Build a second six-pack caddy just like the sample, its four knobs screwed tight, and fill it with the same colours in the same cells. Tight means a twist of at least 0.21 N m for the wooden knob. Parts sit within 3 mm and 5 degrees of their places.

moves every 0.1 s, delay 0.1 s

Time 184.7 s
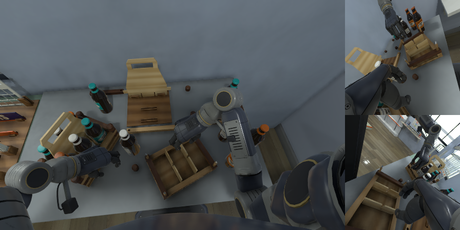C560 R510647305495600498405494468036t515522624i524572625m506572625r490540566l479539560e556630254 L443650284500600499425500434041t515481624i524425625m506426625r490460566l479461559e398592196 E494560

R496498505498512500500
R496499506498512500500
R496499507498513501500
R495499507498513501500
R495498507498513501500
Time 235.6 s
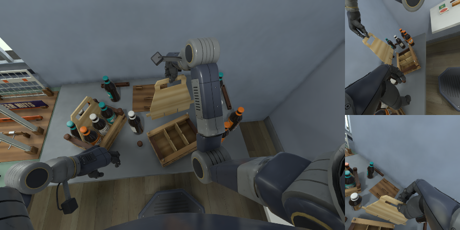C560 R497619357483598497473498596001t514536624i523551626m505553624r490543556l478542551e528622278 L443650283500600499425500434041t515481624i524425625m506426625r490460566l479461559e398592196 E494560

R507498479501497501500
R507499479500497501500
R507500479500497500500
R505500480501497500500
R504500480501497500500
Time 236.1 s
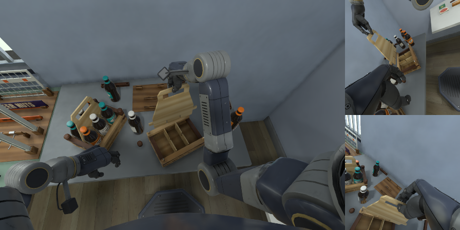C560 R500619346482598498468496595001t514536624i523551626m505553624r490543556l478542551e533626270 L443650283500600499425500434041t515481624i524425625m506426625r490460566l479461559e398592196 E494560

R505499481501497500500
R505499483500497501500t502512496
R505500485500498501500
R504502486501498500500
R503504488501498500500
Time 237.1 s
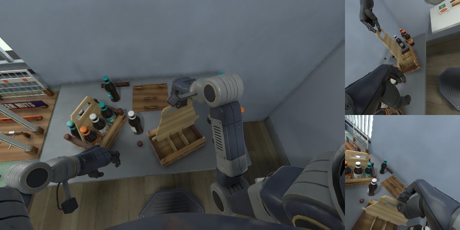C560 R503622333482598499461494592001t514536624i523551626m505553624r490543556l478542551e541629260 L443650284500600499425500434041t515481624i524425625m506426625r490460566l479461559e398592196 E494560

R501512498
R501511499
R501506499
hold
R501500499
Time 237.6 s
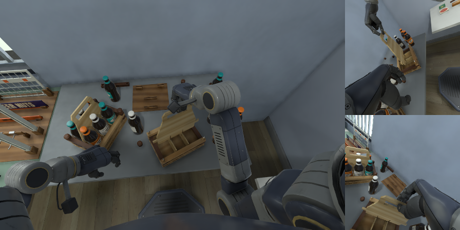C560 R503628332482598499461494592001t514536624i523551626m505553624r490543556l478542551e544630255 L443650284500600499425500434041t515481624i524425625m506426625r490460566l479461559e398592196 E494560

hold
hold
R501499498
hold
hold
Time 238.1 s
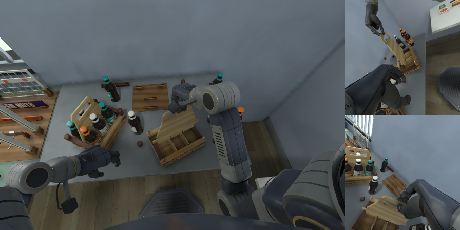C560 R503628332482598499461494592001t514536624i523551626m505553624r490543556l478542551e545630255 L443650284500600499425500434041t515481624i524425625m506426625r490460566l479461559e398592196 E494560

hold
R501501498501500500500
R500503498501499500500
R500504498
R501503498
R502502498
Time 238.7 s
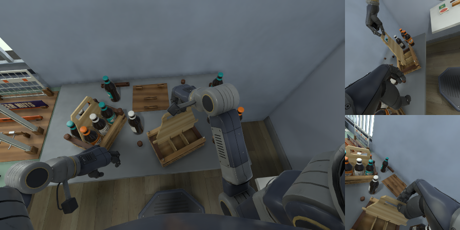C560 R503630332482598499461494592001t514536624i523551626m505553624r490543556l478542551e546630254 L443650284500600499425500434041t515481624i524425625m506426625r490460566l479461559e398592196 E494560

R502502499
R501502499
R501501499
R501502499
R501503499
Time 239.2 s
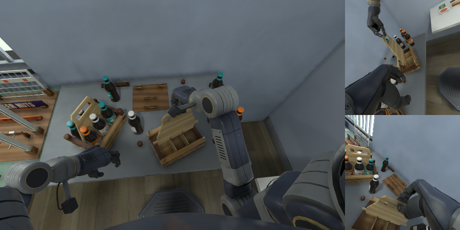C560 R503631332482598499461494592001t514536624i523551626m505553624r490543556l478542551e547630253 L443650284500600499425500434041t515481624i524425625m506426625r490460566l479461559e398592196 E494560

R501503499
R501504498
R501504498
R501504499
R501503499
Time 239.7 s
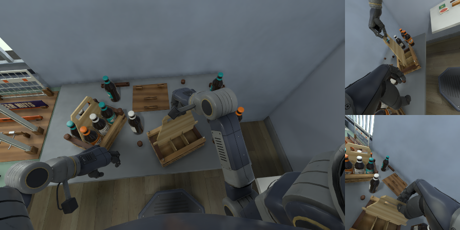C560 R503634332482598499461494592001t514536624i523551626m505553624r490543556l478542551e548631251 L443650284500600499425500434041t515481624i524425625m506426625r490460566l479461559e398592196 E494560

R501503499
R501503499
R501502499
hold
hold
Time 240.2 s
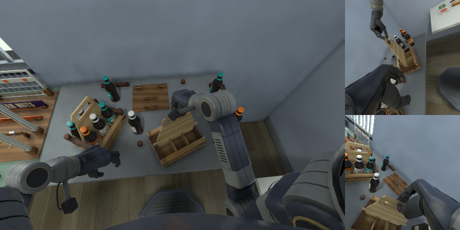C560 R503636332482598499461493592001t514536624i523551626m505553624r490543556l478542551e549631250 L443650284500600499425500434041t515481624i524425625m506426625r490460566l479461559e398592196 E494560

hold
R502500499
R502501500
R501502500
R501502499
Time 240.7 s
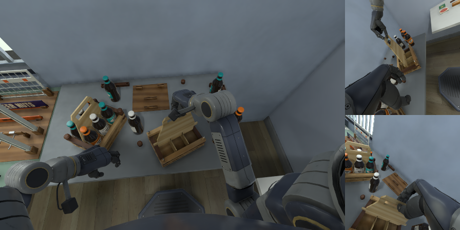C560 R503636332482598499461494592001t514536624i523551626m505553624r490543556l478542551e549631250 L443650284500600499425500434041t515481624i524425625m506426625r490460566l479461559e398592196 E494560

R501502499
R501501499
R501501499
R501502498
R501502498
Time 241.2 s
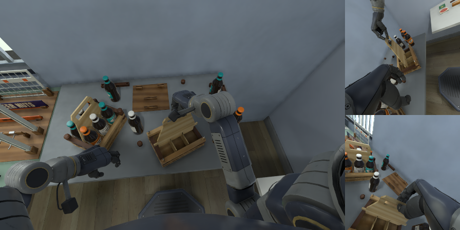C560 R503637332482598499461494592001t514536624i523551626m505553624r490543556l478542551e550631249 L443650284500600499425500434041t515481624i524425625m506426625r490460566l479461559e398592196 E494560

R501502499
R501502499
R501502499
R501502499
R501502499
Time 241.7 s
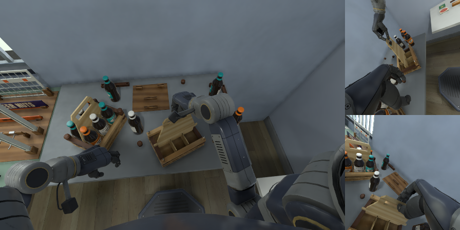C560 R503639332482598499461494592001t514536624i523551626m505553624r490543556l478542551e551630248 L443650284500600499425500434041t515481624i524425625m506426625r490460566l479461559e398592196 E494560

R501502499
R501502499
R501502499
R500502499
hold
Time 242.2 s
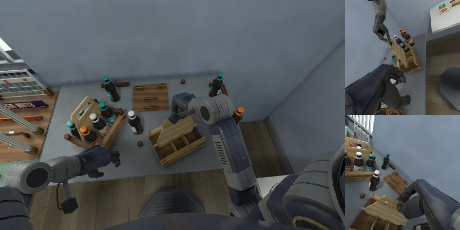C560 R503641332482598499461494592001t514536624i523551626m505553624r490543556l478542551e551630247 L443650284500600499425500434041t515481624i524425625m506426625r490460566l479461559e398592196 E494560

hold
hold
R501500499
R501502499
R501503499
R501502499
